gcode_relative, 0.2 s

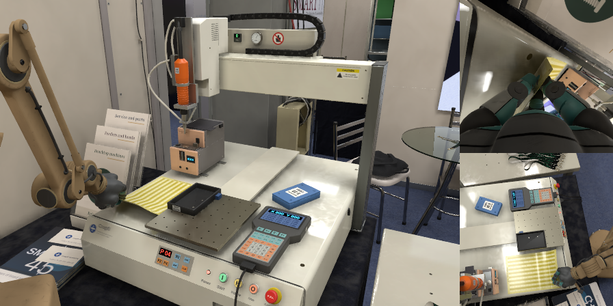R 324 508 41, 41 59 -70, 51 49 71, 0, tips 0 -11 120, 8 5 119, -8 5 119. Camera 324 -603 595, 30 88 -36, 95 -33 -1

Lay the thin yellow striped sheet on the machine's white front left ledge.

G91 G1 X1.2 Y4.2 Z-0.3 A0.0 B0.0 C-1.4 S0.0
